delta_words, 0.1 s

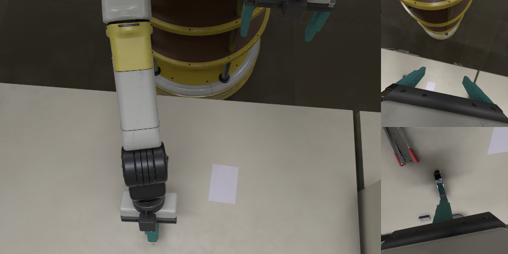R -82 872 28, -2 91 -42, 100 0 -4, 0. L 164 610 388, 0 100 0, 100 0 -8, 110. Camera 915, 0 95 31, 100 0 0

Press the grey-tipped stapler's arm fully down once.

R up 5 away 3 tipaway 0 L right 0 tipaway 0
